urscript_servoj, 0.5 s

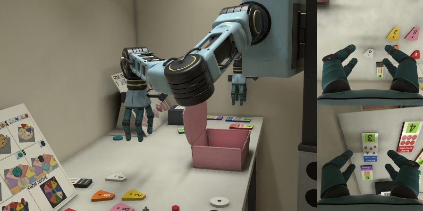R joints -22 70 14 96 71 -82 -101, 365 -517 900, 0 0 -100, -20 98 0, 76, tips 19 -46 131, 19 46 131, -19 45 131, -19 -46 131. L joints -5 66 -4 129 65 -98 -39, 349 325 955, 0 0 -100, -25 97 0, 63, tips 19 40 131, 19 -40 131, -19 -40 131, -19 40 131. Torso joints 772. Base. Camera -316 1237 1263, 53 -82 -20, -84 -54 -4
servoj([-0.3890, 1.2265, 0.2358, 1.6743, 1.2344, -1.4363, -1.7573]) # right
rq_move(83) # right
set_thumb([0.019, -0.046, 0.131]) # right
set_index([0.019, 0.046, 0.131]) # right
set_middle([-0.019, 0.045, 0.131]) # right
set_ring([-0.019, -0.046, 0.131]) # right
servoj([-0.0818, 1.1496, -0.0708, 2.2445, 1.1407, -1.7082, -0.6773]) # left
rq_move(111) # left
set_thumb([0.019, 0.040, 0.131]) # left
set_index([0.019, -0.040, 0.131]) # left
set_middle([-0.019, -0.040, 0.131]) # left
set_ring([-0.019, 0.040, 0.131]) # left
set_torso([0.772])
set_base([0.000, 0.000, 0.0000])

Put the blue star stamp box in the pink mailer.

servoj([-0.4036, 1.2279, 0.2662, 1.6834, 1.2389, -1.4533, -1.7584]) # right
rq_move(82) # right
set_middle([-0.019, 0.046, 0.131]) # right
servoj([-0.0722, 1.1523, -0.0590, 2.2504, 1.1563, -1.7253, -0.6743]) # left
rq_move(109) # left
set_thumb([0.019, 0.039, 0.131]) # left
set_torso([0.753])
set_base([0.000, 0.000, -0.0002])
